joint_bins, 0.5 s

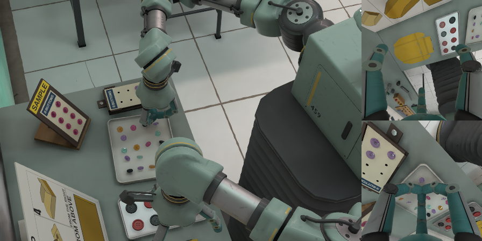R joints 70 63 -69 128 -137 120 113, 380 -300 44, 0 0 -100, 3 100 0, 0, tips 0 -7 133, 7 4 134, -7 4 134. L joints 116 17 -100 80 -102 112 -65, 524 59 241, 0 0 -100, 0 -100 0, 142, tips 0 82 147, 71 -41 147, -71 -41 147. Torso joints 280. Base. Camera 781 456 1331, -29 -46 -84, -88 48 4

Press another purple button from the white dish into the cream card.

114 126 125 126 120 116 134 0 128 128 128 128 128 128 128 128 128 128 128 128 128 128 128 128 255 128 128 128 128 128 128 128 128 128 128 128 128 128
